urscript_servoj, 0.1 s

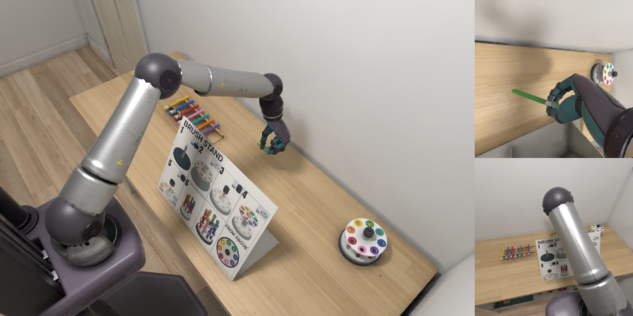R joints -16 59 -23 63 5 61 41, 646 13 976, -45 16 -88, 62 -66 -44, 11, tips 15 33 124, 23 58 125, 6 59 125, -10 43 56, -22 42 51. Torso joints 781. Base. Camera 114 -480 1836, 39 48 -79, 78 -63 0
servoj([-0.2754, 1.0346, -0.4040, 1.0915, 0.0871, 1.0592, 0.7181])
rq_move(227)
set_thumb([0.015, 0.033, 0.124])
set_index([0.023, 0.058, 0.125])
set_middle([0.006, 0.059, 0.125])
set_ring([-0.010, 0.043, 0.056])
set_little([-0.022, 0.042, 0.051])
set_torso([0.781])
set_base([0.000, 0.000, 0.0000])

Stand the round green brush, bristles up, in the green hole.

servoj([0.0146, 0.9950, -0.2023, 1.0694, 0.1075, 0.9223, 0.1070])
rq_move(255)
set_thumb([0.017, 0.049, 0.118])
set_index([0.022, 0.050, 0.122])
set_middle([0.006, 0.050, 0.121])
set_base([0.000, 0.000, 0.0001])
